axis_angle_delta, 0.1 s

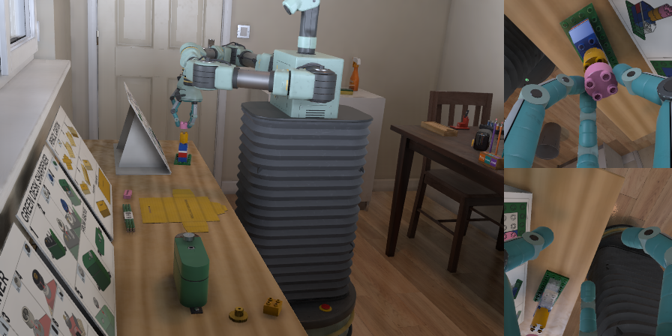R 385 -410 153, 2 -3 -100, -98 21 -2, 76, tips 0 -46 147, 39 23 146, -40 23 147. L 410 -179 145, 4 3 -100, 99 -14 4, 19, tips 0 36 147, 8 -5 146, -7 -4 145. Base. Camera 685 1840 598, -25 -92 -29, -97 24 7

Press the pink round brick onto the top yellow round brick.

right position: 0.0 0.0 0.0; rotation: -1.00 -0.01 -0.06 0.1; gripper: 7.7; thumb: 0.0 0.0 -0.1; index: 0.0 0.0 0.0; middle: 0.0 0.0 0.0
left position: -0.2 0.0 -0.9; rotation: -0.87 -0.49 0.03 0.5; gripper: 0.5; thumb: 0.0 -1.8 -0.5; index: -0.9 1.4 -0.8; middle: 0.8 1.1 -0.7
base: 0.0 0.0 0.0
